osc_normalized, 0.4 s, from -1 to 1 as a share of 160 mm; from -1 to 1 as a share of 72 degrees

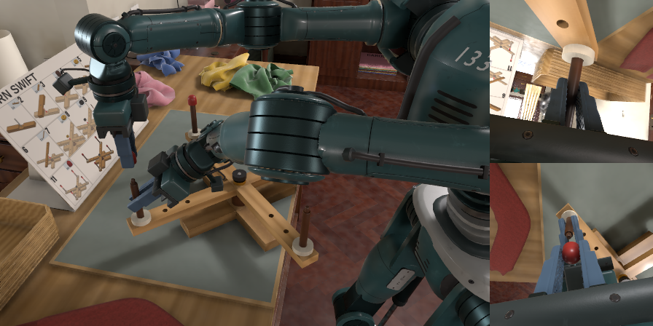R 595 -71 240, 0 0 -100, 2 -100 0, 20. L 598 -67 137, 79 2 -62, -3 100 0, 12. Base. Camera 412 505 645, -3 -80 -59, -100 4 0

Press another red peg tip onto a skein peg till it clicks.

[0.006, 0.020, -0.063, -0.003, -0.001, 0.006, 1.00, 0.000, 0.000, 0.000, 0.000, 0.000, 0.000, 1.00, 0.000, 0.000, 0.000]
